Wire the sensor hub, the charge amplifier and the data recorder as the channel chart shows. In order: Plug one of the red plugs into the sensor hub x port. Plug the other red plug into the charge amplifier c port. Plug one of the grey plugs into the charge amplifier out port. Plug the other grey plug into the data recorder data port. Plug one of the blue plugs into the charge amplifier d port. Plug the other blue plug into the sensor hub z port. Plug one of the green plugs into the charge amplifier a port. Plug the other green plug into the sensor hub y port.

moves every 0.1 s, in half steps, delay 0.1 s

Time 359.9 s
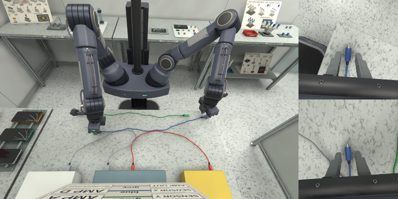C551 R435669326479598498490500600028e439551379 L588669356519598507532500405029e589560411

L497512501498500499500
R497504501
L499498502
R497500501500500500472 L499498502500500500471
R500498500
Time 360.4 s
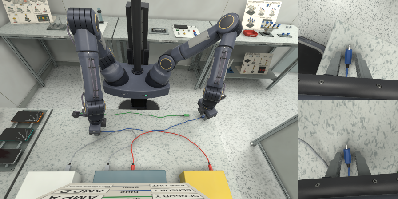C551 R434672327479598498490500600028e440553376 L588672356520598506532500405029e591563410

hold
R499498502
hold
hold
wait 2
R501478498500490500500 L496478499500512500500
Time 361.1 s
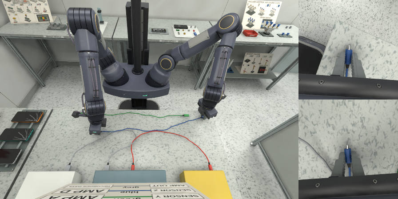C551 R435672327479598498490500600013e440553376 L588672356519598506532500405012e591563410

R506456494500478500500 L494454492500526500500
R518430483501466498500 L485426476500542500500
R529422472500460500500 L474418457500552500500e476476515
R543436460500456500500 L460434436500558500500e496498492
R551462454500454500500 L452464423500558500500e517522463
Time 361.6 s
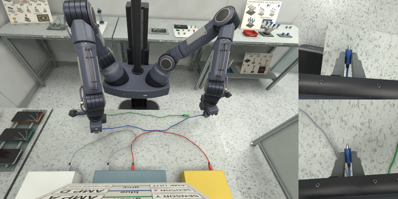C551 R438660323480598494470500595013e436549383 L585660351520598501506500400012e586558414

R555484451500454500500 L447488412500558500500e526538443
R550496453500454500500 L445496414500558500500e524544436
R550500458500454500500 L444498416498558499500e519546432
R548498457498454499500 L446498416498558499500e514544435
R550498458499454497500 L444498416498558499500e507546430
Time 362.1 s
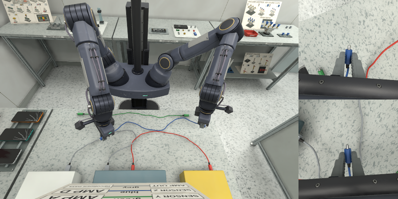C551 R451655311484598487434499575013e438552378 L572655330518598491456500410013e591566401

R551500456501454498500 L443498413500558500500e501548429
R550500458500454500500 L444498416500558500500e496548431
R550500458498454499500 L444498416499558502500e490548431
R550498458498454499500 L445498418497558501500e485548434
R548502457498454499500 L445500418498558499500e481550432
